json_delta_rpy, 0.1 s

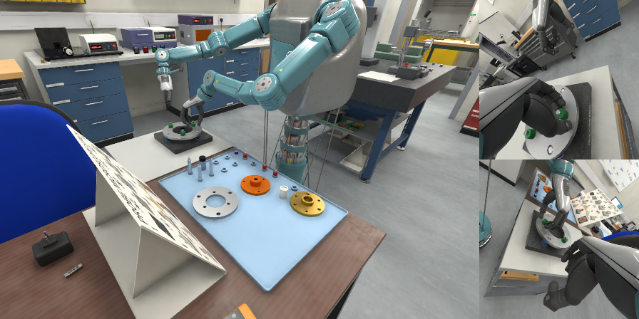R 593 -213 102, 0 -1 -100, 9 100 -1, 30, tips 16 16 107, 16 78 107, 6 44 74. L 503 -48 68, 0 0 -100, -91 41 0, 31, tips 15 -24 124, 24 -69 125, 6 -71 125. Base. Camera 610 975 514, -26 -80 -53, -96 29 3

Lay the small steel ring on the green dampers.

{"left": {"grip": 0.39}}
